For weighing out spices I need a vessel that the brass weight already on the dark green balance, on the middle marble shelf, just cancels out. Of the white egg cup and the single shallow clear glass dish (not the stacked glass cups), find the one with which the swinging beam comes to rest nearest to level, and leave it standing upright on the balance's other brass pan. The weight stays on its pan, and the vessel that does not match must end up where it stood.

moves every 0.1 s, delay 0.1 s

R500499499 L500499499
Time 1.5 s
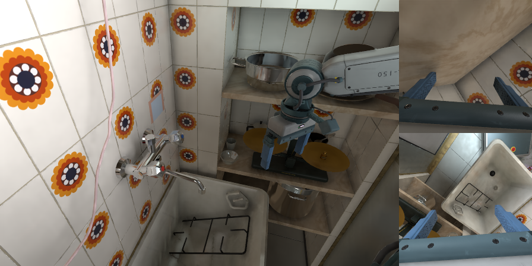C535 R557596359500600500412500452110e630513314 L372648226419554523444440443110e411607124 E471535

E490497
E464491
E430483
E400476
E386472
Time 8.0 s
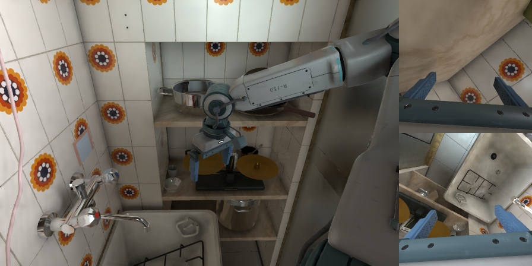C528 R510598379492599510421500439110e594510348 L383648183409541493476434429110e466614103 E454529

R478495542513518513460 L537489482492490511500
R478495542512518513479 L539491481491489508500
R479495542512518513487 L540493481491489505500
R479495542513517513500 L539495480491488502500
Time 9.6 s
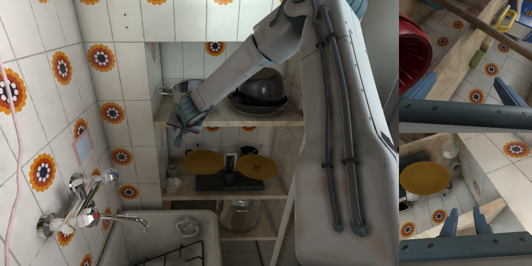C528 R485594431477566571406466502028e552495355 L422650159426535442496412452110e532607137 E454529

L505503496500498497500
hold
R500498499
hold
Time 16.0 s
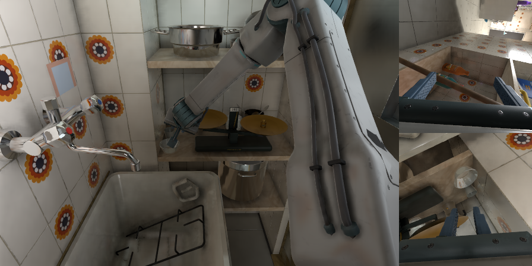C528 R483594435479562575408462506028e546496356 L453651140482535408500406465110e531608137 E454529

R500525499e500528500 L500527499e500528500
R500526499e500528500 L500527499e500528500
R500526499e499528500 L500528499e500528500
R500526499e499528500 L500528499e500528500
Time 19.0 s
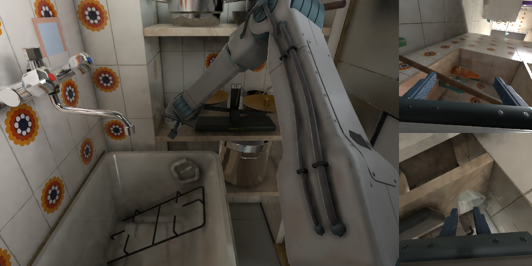C528 R482594450480559578408461505028e540501359 L453649140482535408500406465110e531607137 E454529

R510501517511506500500
R511505522509506500500
R510510524506504499500
R508512524
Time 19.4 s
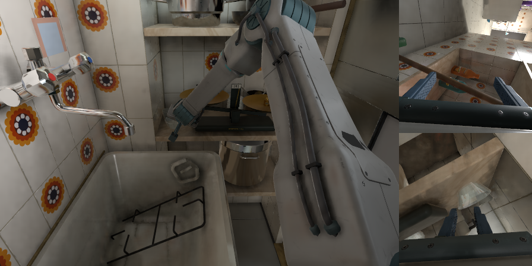C528 R485595455485550585408461507031e538504361 L453649140482535408500406465110e531607137 E454529

R504512521
R501510518
R498507516
R497506513
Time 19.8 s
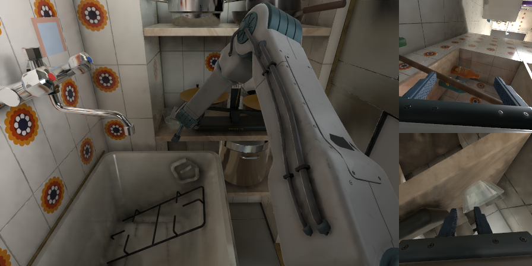C528 R487599463487548587408461508031e534509364 L453649139482535408500406465110e531607137 E454529

hold
hold
hold
R500498499500500500469
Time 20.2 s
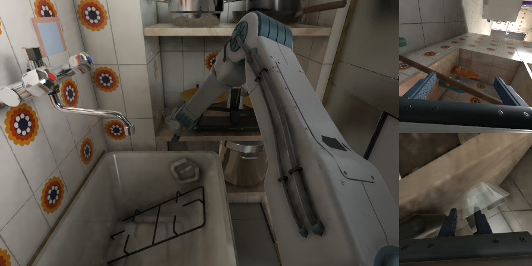C528 R486601466487548587408461508031e532512365 L453649139482535408500406465110e531607137 E454529

hold
hold
hold
hold
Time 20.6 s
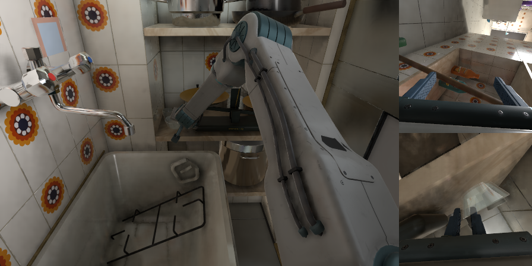C528 R486601466487548587408461508008e532512365 L453649139482535408500406465110e531607137 E454529

R500498499
R500497498
R499494495502500501500
R497490490503501501500
R495485484504501502500
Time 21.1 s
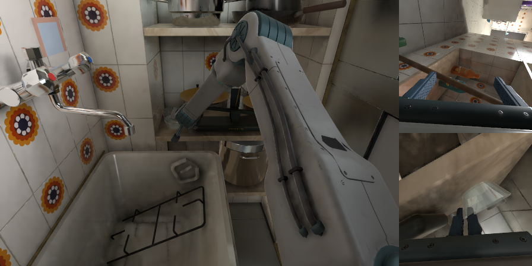C528 R486601466487548587408461508007e532512365 L453649139482535408500406465110e531607137 E454529

R494482482505501502500
R496486485
R498491491
hold
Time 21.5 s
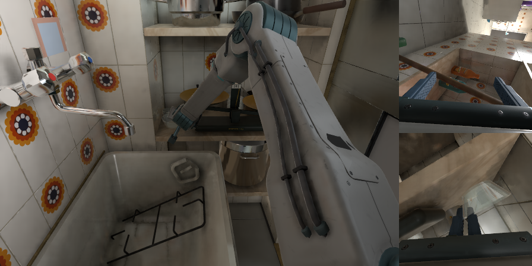C528 R484597461487544589409459507007e533508364 L453650140482535408500406465110e531607137 E454529

hold
hold
R498491491501500501500
R497484482502501501500
R495474473502500502500
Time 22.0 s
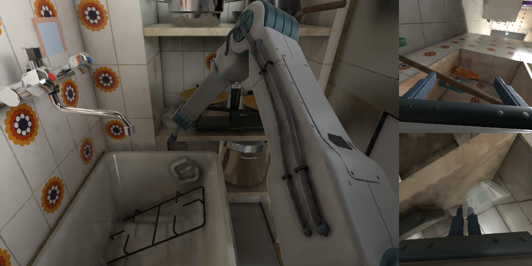C528 R484596460487543589409459507007e533507363 L453649139482535408500406465110e531607137 E454529

R495467468502500502500
R496461468501499503500
R497458470500499503500
R498455474499498503500
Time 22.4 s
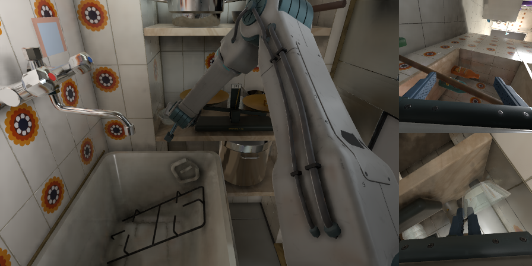C528 R482588452486541590410457506007e537500359 L453649139482535408500406465110e531607137 E454529

R500453479
R506452488499499501500
R514453497498499501500
R523458507498500500500
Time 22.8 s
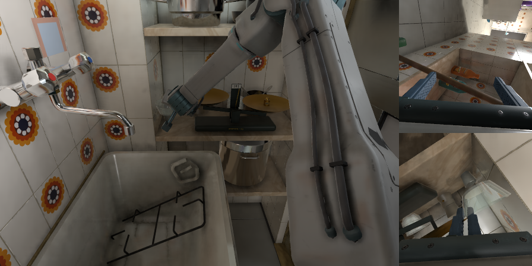C528 R482574445484542589411455505007e545492352 L453650140482535408500406465110e531607137 E454529

R532465515498501500500
R540473523497502499500
R547479529497503498500
R553485534496504497500
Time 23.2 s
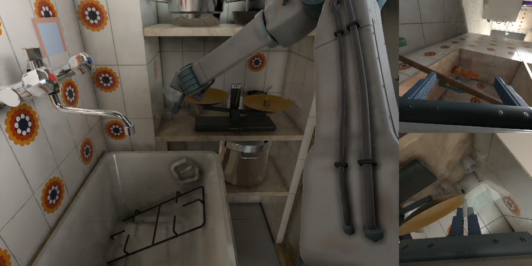C528 R491562449484545588411455507007e559491350 L453650140482535408500406465110e531607137 E454529

R555490535496504496500
R554498534496504496500
R548505530497504496500
R534515521
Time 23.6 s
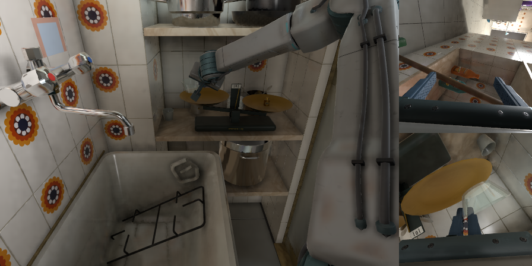C528 R508559460489549586410459512007e572498351 L452649139482535408500406465110e531607137 E454529

R520522512
R508522505
R503519501
R501515499
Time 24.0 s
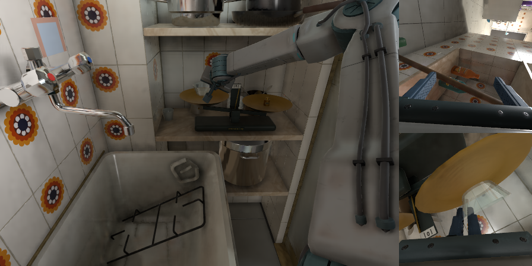C528 R517565466493551586409461515007e575504354 L452649139482535408500406465110e531607137 E454529

R500512498499500500524
hold
hold
R500500499
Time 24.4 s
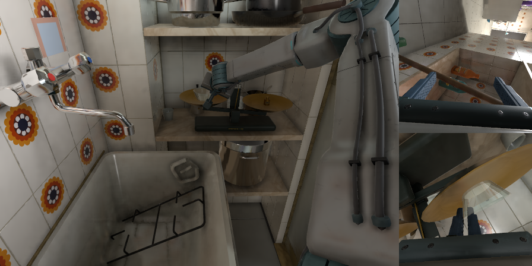C528 R517570466493551585409462515007e575505355 L452649139482535408500406465110e531607137 E454529

hold
hold
R500498498
R501494495
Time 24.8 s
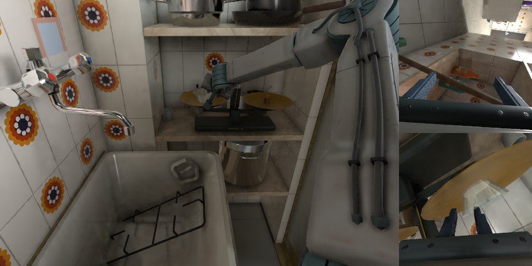C528 R517571466493552585409462515031e575506356 L452650139482535408500406465110e531607137 E454529

R502489489
R504481481
R505476474
R506473471
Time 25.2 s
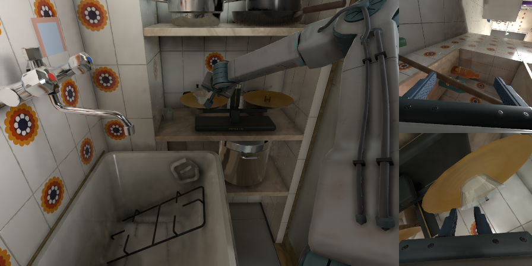C528 R518568463493552585409462516031e578505354 L453649139482535408500406465110e531607137 E454529

R506473471
R505476474
R504480478
R502486485
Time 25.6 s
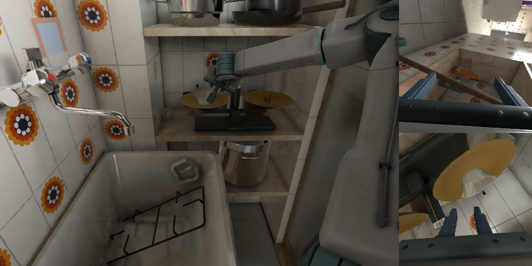C528 R520560455493552585409461515031e588507349 L452650140482535408500406465110e531607137 E454529

hold
hold
hold
hold
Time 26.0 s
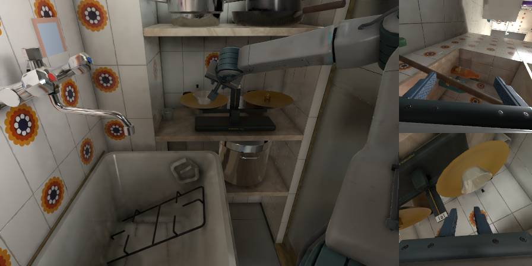C528 R520557451493552585409462515031e591507348 L452650140482535408500406465110e531607137 E454529

hold
hold
R500499500
hold
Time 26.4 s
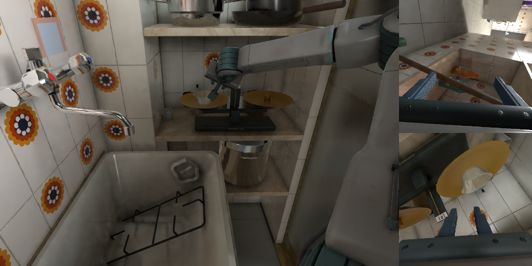C528 R520557451493552585409462516031e591507348 L452650140482535408500406465110e531607137 E454529

hold
hold
hold
R494498492501500500540
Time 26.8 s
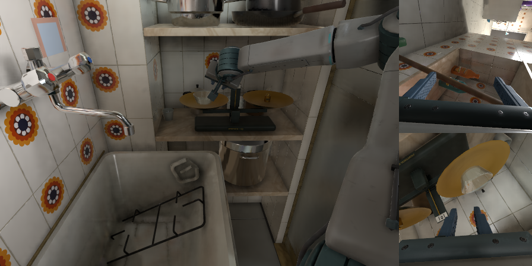C528 R520557451493552585409462515031e591507348 L452650139482535408500406465110e531607137 E454529

R488497484501500500540
R479496473500500500540
R473495465500500500540
R471496462500500500540
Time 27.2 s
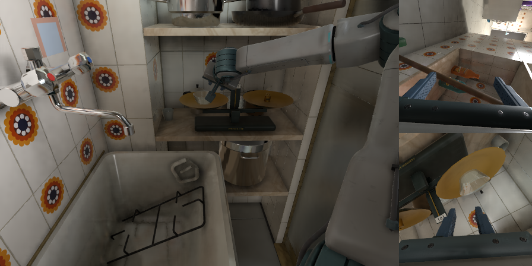C528 R517557448493551586409461515047e590505347 L452649139482535408501406465110e531607137 E454529

R472497463500500500540
R476497468500500500539
R480497474
R487498483
